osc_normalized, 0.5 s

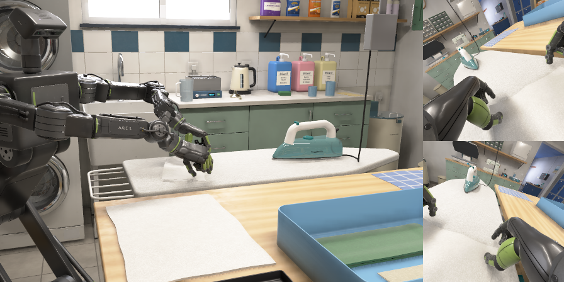R 618 137 26, 1 40 -92, 88 43 19, 20, tips 15 22 124, 15 72 125, 7 43 74, -10 40 66, -22 39 59. L 526 301 25, 26 -10 -96, -88 -43 -19, 21, tips 15 -22 124, 15 -72 125, 7 -44 74, -10 -40 66, -22 -39 60. Camera 1248 -1046 462, -44 87 -24, 89 45 1

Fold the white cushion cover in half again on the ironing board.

[-0.013, 0.010, 0.074, -0.016, -0.026, 0.042, 0.17, 0.000, -0.077, 0.000, 0.001, 0.078, 0.000, 0.000, 0.000, 0.000, 0.000, 0.000, 0.000, 0.000, 0.000, 0.000, 0.005, -0.002, 0.023, -0.010, 0.012, -0.056, 0.47, 0.000, 0.019, 0.000, 0.000, -0.017, 0.000, -0.006, -0.001, 0.006, 0.000, 0.000, 0.000, 0.000, 0.000, 0.000]
